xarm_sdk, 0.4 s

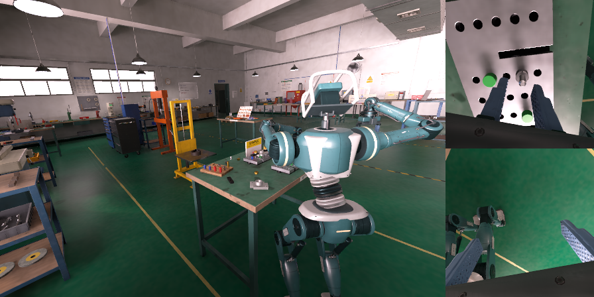R 269 -420 266, 0 0 -100, 0 -100 0, 110. L 482 -53 72, 0 0 -100, -94 -34 0, 34. Base. Camera -877 536 568, 96 -2 -27, -4 -100 -6
right.set_servo_cartesian([269.2, -419.5, 266.0, -180.0, 0.0, 0.0])
right.set_gripper_position(850)
left.set_servo_cartesian([481.7, -53.5, 72.2, 179.8, 0.0, -70.4])
left.set_gripper_position(260)
base.move(0.0, 0.0, 0.0)

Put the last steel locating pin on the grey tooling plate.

right.set_servo_cartesian([269.2, -419.2, 266.2, -180.0, 0.0, 0.0])
left.set_servo_cartesian([474.2, 41.6, 91.9, 180.0, -0.1, -70.4])
base.move(0.1, 0.0, 0.0)
